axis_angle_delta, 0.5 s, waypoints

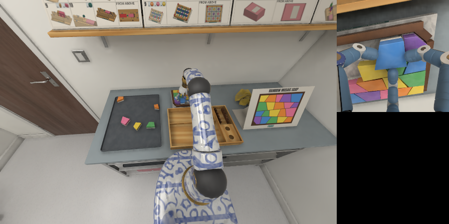R 668 -14 55, 2 6 -100, 61 79 6, 37, tips 0 -33 135, 25 14 133, -15 9 130. Base. Camera 15 146 745, 61 -4 -79, -6 -100 0

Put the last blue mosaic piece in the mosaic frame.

position: 0.1 0.1 -0.8; rotation: -0.47 -0.66 0.59 0.1; gripper: 2.3; thumb: 0.0 0.8 -0.3; index: -1.0 -0.8 -0.6; middle: 0.9 -0.5 -0.7
base: 0.0 0.0 0.0
